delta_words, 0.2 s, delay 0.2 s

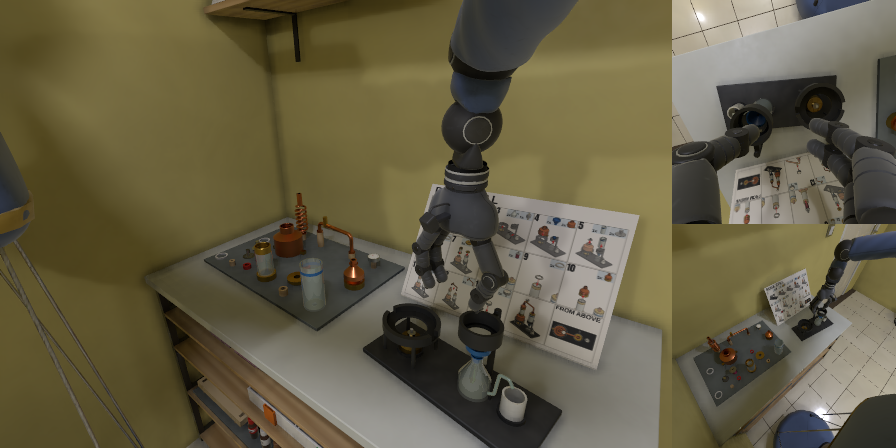R 181 333 502, 1 100 5, -52 -4 85, 64, tips 0 -44 176, 15 42 178, -15 42 178. Base. Camera 535, -2 38 92, 100 5 0

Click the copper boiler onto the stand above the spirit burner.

R left 51 up 2 away 64 tipnear 2 ccw 4 open 1t500499500i500501500m500501500 B500500500
